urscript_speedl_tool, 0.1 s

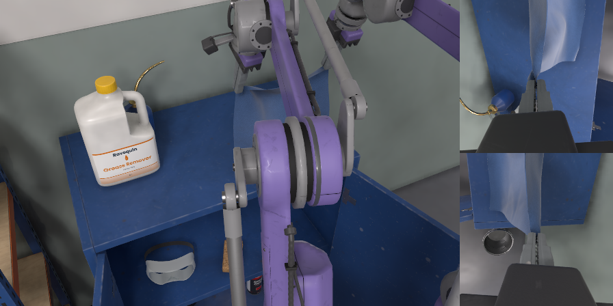R 225 529 942, -15 93 34, -37 -37 85, 2. L 3 528 844, -14 93 34, 37 37 -85, 2. Camera 1680, -2 65 76, 100 3 0

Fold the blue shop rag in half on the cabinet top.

speedl(in_tool([0.000, 0.016, 0.065, 0.00, 0.00, 0.00]), a=5) # right
rq_move(252) # right
speedl(in_tool([-0.002, -0.015, 0.049, 0.03, 0.01, -0.01]), a=5) # left
rq_move(250) # left
